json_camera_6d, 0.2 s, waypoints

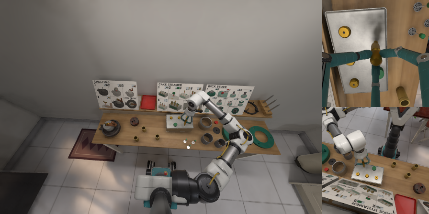R 227 123 966, 0 55 84, -55 70 -46, 14, tips 0 -12 198, 12 8 198, -12 8 198. Base. Camera 1077, 0 -54 -84
{"arm": {"position": [0.227, 0.123, 0.966], "rotation": [0.834, 0.459, -0.305, -0.552, 0.698, -0.457], "gripper": 0.014, "thumb": [0.000, -0.012, 0.198], "index": [0.012, 0.008, 0.198], "middle": [-0.012, 0.008, 0.198]}, "base": [0.000, 0.000, 0.000]}

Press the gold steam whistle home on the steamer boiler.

{"arm": {"position": [0.229, 0.123, 0.967], "rotation": [0.834, 0.463, -0.299, -0.551, 0.694, -0.462], "gripper": 0.020, "thumb": [0.000, 0.009, 0.190], "index": [-0.018, -0.010, 0.183], "middle": [0.018, -0.009, 0.183]}, "base": [0.000, 0.000, 0.000]}
